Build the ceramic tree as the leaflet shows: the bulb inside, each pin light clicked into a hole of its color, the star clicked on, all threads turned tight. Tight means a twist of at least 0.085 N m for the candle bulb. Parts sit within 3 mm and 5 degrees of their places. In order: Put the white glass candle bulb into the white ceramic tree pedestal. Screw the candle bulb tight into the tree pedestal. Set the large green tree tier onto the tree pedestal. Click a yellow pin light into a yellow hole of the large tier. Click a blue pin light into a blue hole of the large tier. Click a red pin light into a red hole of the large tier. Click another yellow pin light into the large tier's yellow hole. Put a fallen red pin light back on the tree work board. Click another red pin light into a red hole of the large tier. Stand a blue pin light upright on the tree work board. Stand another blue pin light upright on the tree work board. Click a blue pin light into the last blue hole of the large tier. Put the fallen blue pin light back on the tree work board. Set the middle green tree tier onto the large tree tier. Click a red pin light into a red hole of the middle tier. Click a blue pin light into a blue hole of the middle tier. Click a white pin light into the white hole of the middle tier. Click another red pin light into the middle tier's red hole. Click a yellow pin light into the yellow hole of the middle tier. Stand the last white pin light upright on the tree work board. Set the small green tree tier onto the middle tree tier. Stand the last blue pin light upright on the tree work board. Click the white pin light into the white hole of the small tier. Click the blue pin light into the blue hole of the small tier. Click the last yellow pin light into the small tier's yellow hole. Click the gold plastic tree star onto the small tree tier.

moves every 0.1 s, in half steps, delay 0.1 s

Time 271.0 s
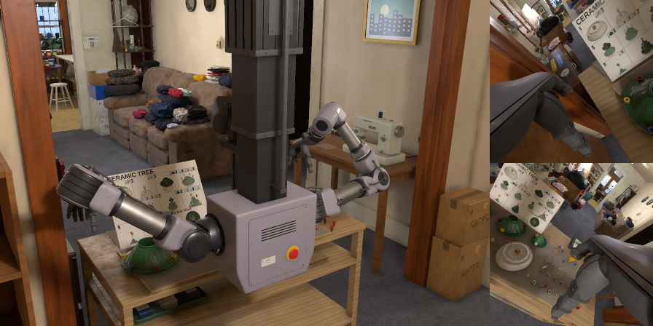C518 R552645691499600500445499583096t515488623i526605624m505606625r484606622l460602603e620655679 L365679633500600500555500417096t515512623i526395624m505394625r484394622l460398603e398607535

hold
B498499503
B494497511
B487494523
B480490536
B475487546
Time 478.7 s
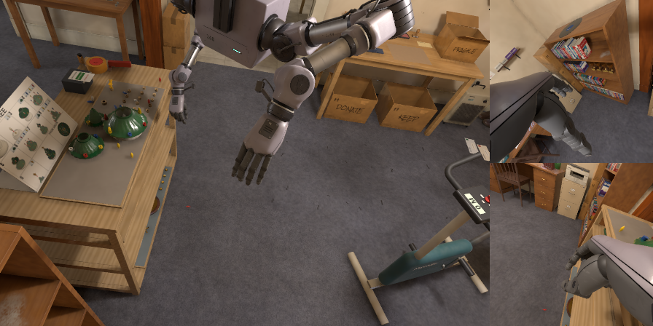C550 R461798564530595501477508403010t515529625i522564626m505543574r489540566l473538559e483687626 L523655381500600500557500582096t515512623i526395624m505394625r484394622l460398603e602583447

R513506507
hold
hold
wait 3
R499500498
hold
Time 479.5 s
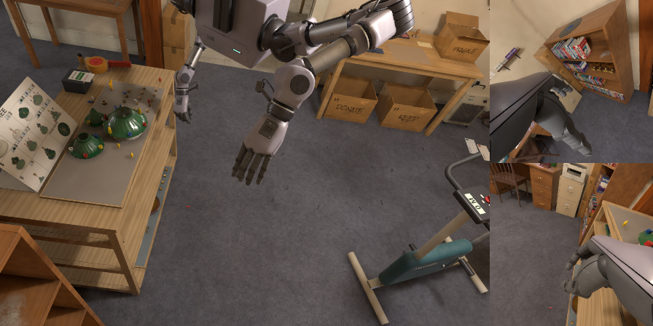C550 R465799566533595500474509404010t515529625i522564626m505543574r489540566l473538559e485687626 L522655381500600500557500582096t515512623i526395624m505394625r484394622l460398603e602583447

hold
hold
hold
R500502500 L500504500
R500510500e500508500 L500510500e500510500
R500518500e500518502 L500516500e500518502
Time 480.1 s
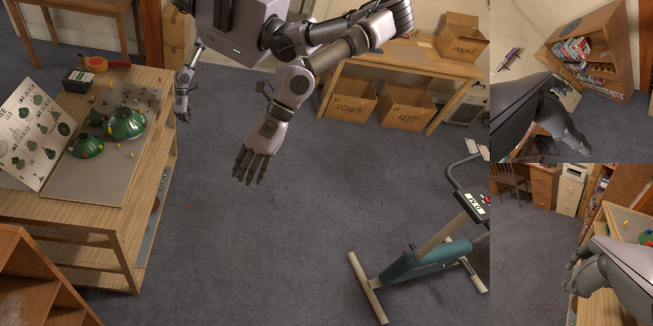C550 R465800566533595500474509404010t515529625i522564626m505543574r489540566l473538559e485687625 L523655381500600500557500582096t515512623i526395624m505394625r484394622l460398603e602583447

R500524500e500524502 L500524500e500524502
R500528502e500528502 L500528500e500530500
R500536500e500536500 L500536500e500536500
R500542500e500542500 L500544500e500544498
R500550500e499548498 L500550500e503550497
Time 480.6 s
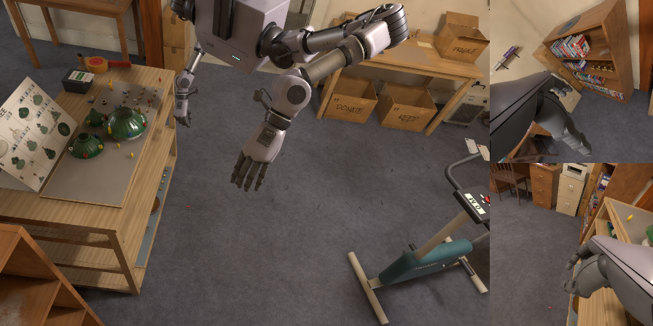C550 R465809566533595500474509404010t515529625i522564626m505543574r489540566l473538559e485696625 L523665381500600500557500582096t515512623i526395624m505394625r484394622l460398603e602593447

R500554500e497550495 L500554500e506554493
R500550500e499548498 L500550500e503550497
R500544500e500544500 L500544500e500544500
R500544500e500544500 L500544500e500544500
R500542500e500542500 L500542500e500542502
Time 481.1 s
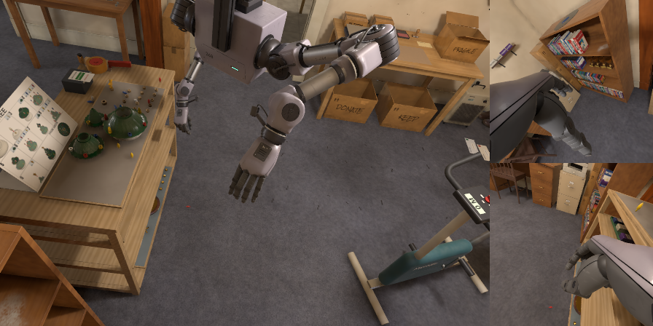C550 R465820566533595500474509404010t515529625i522564626m505543574r489540566l473538559e485706625 L523676381500600500557500582096t515512623i526395624m505394625r484394622l460398603e602603446

R500544500e500544500 L500544500e500544500
R500546500e500544500 L500544500e500546500
R500542500e500542500 L500542500e500542500
R500538500e500540502 L500538500e500538502
R500542500e500542500 L500542500e500542500
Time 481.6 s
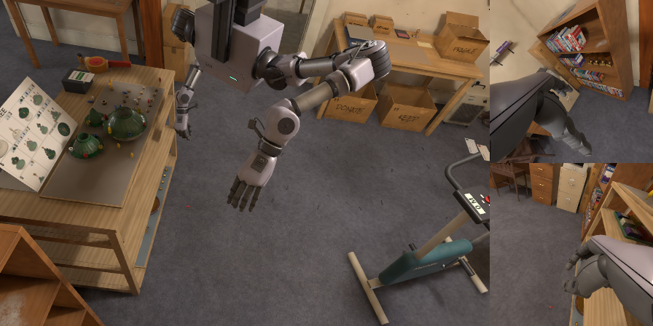C550 R465833566533595500474509404010t515529625i522564626m505543574r489540566l473538559e485719625 L523688381500600500557500582096t515512623i526395624m505394625r484394622l460398603e602616446

R500544500e500544500 L500542500e500544500
R500542500e500542500 L500542500e500542500
R500540500e500540502 L500540500e500540500
R500540500e500540500 L500540500e500540500
R500540500e500540500 L500542500e500542500
